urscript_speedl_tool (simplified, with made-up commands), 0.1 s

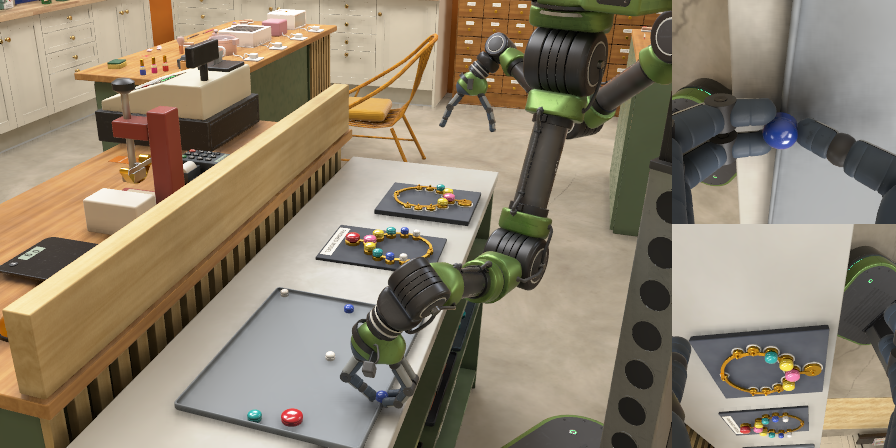R 390 616 2105, -8 97 -25, 95 0 -32, 126, tips 0 -75 146, 12 74 147, -12 74 147. L 76 776 1006, 7 100 -2, -94 7 33, 12, tips 0 15 129, 12 -13 130, -12 -14 131. Base. Camera 1608, 0 41 91, 100 0 0

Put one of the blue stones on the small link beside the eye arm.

right: speedl(in_tool([0.000, 0.000, 0.000, 0.00, 0.00, 0.00]), a=5)
right: rq_move(0)
right: set_thumb([0.000, 0.000, 0.000])
right: set_index([0.000, 0.000, 0.000])
right: set_middle([0.000, 0.000, 0.000])
left: speedl(in_tool([-0.106, 0.022, -0.068, 0.01, 0.02, 0.22]), a=5)
left: rq_move(255)
left: set_thumb([0.000, 0.000, 0.000])
left: set_index([0.000, 0.000, 0.000])
left: set_middle([0.000, 0.000, 0.000])
set_base([0.000, 0.000, 0.00])
